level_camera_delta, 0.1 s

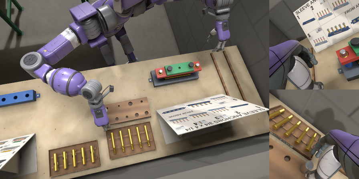R -113 839 108, -1 100 0, 24 0 -97, 41, tips 15 19 124, 24 75 125, 6 75 125, -10 40 66. L 456 743 502, 0 100 -9, -39 8 92, 45, tips 15 -17 124, 23 -77 125, 7 -77 125, -10 -40 66. Base. Camera 920, 4 95 31, 100 -4 0

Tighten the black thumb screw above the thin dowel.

R500500500500500500501t500500500i500500500r500500499 L488499490503481501499t500500500i500500500m500500500r500500500 B500500500
